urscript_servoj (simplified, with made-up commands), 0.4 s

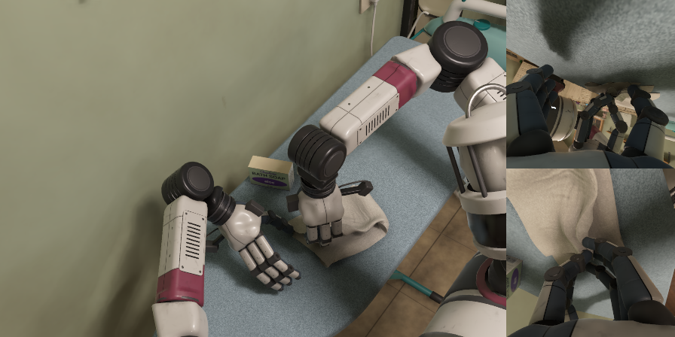R joints 139 20 84 105 -70 -86 -60, 542 -21 920, 0 0 -100, -80 60 0, 0, tips 0 -7 146, 23 -3 145, 0 10 149, -23 -4 145. L joints 115 22 101 73 -49 -107 -167, 570 52 914, -65 -30 -70, 59 -78 -22, 113, tips 0 68 144, 23 -63 147, 0 -63 147, -23 -63 147. Torso joints 69. Camera 191 434 1796, 49 -43 -76, -75 -65 -11
right: servoj([2.4264, 0.3525, 1.4650, 1.8377, -1.2210, -1.5097, -1.0470])
right: rq_move(255)
right: set_thumb([0.000, -0.007, 0.146])
right: set_index([0.023, -0.003, 0.145])
right: set_middle([0.000, 0.010, 0.149])
right: set_ring([-0.023, -0.004, 0.145])
left: servoj([2.0040, 0.3851, 1.7552, 1.2712, -0.8607, -1.8631, -2.9140])
left: rq_move(26)
left: set_thumb([0.000, 0.068, 0.144])
left: set_index([0.023, -0.063, 0.147])
left: set_middle([0.000, -0.063, 0.147])
left: set_ring([-0.023, -0.063, 0.147])
set_torso([0.069])

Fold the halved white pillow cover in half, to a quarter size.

right: set_thumb([0.000, 0.004, 0.140])
right: set_middle([0.000, 0.000, 0.145])
left: servoj([1.9992, 0.4238, 1.7545, 1.3532, -0.8475, -1.8351, -2.8801])
left: rq_move(31)
left: set_thumb([0.000, 0.066, 0.144])
left: set_index([0.023, -0.063, 0.146])
